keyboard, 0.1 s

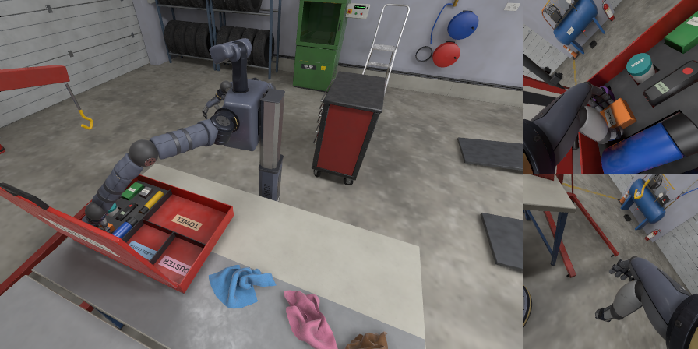R -321 823 1486, 0 100 0, -99 0 -12, 79, tips 15 -1 124, 21 94 126, 4 94 125, -13 95 122, -27 93 108. L -713 928 655, 0 100 0, 91 0 -40, 46, tips 16 -15 124, 21 -76 125, 4 -76 125, -12 -76 122, -28 -72 109. Base. Camera 982, 1 67 74, 100 -1 0

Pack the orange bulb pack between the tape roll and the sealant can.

L> z4 thumb 0 2 0 index 0 -2 0 middle 0 -2 0 ring 0 -2 0 little 0 -2 0
